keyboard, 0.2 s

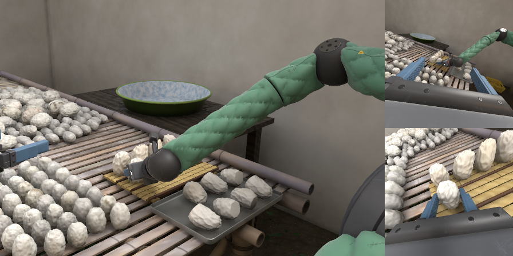R -153 508 1069, -47 46 76, 85 0 53, 50. L -308 256 648, 44 7 90, 90 -1 -44, 110. Camera 561, 1 32 95, 100 -4 0

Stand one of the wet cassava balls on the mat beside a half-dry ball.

R> f1 x3
